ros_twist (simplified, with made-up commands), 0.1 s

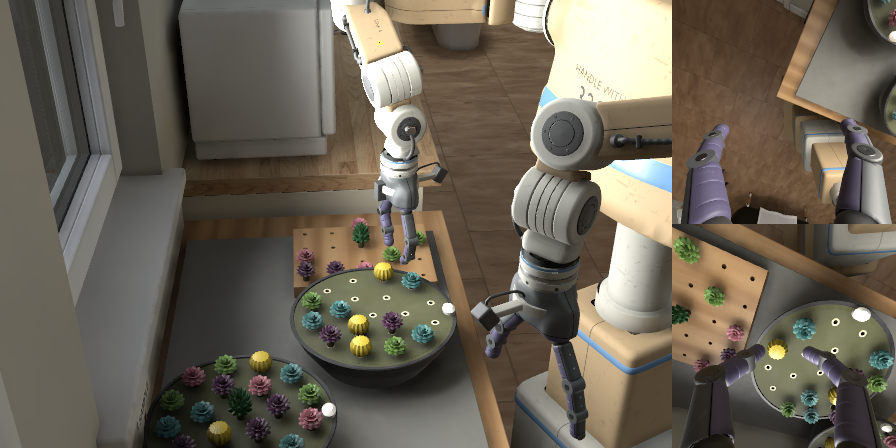R 292 -268 157, 1 0 -100, 10 100 0, 44, tips 0 -30 146, 0 30 146. L 419 234 299, 0 0 -100, 0 -100 0, 126, tips 0 75 146, 0 -74 147. Base. Camera 956 805 982, -39 -76 -53, -88 47 -2

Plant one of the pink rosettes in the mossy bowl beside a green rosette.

right_twist: {linear: {x: 0.085, y: -0.186, z: 0.005}, angular: {x: 0.04, y: -0.03, z: 0.52}}
right_gripper: {position: 0.043}
right_thumb: {thumb_x: 0.000, thumb_y: 0.000, thumb_z: 0.000}
right_index: {index_x: 0.000, index_y: 0.000, index_z: 0.000}
left_twist: {linear: {x: 0.000, y: 0.000, z: 0.000}, angular: {x: 0.00, y: 0.00, z: 0.00}}
left_gripper: {position: 0.126}
left_thumb: {thumb_x: 0.000, thumb_y: 0.000, thumb_z: 0.000}
left_index: {index_x: 0.000, index_y: 0.000, index_z: 0.000}
cmd_vel: {linear: {x: 0.000, y: 0.000}, angular: {z: 0.00}}
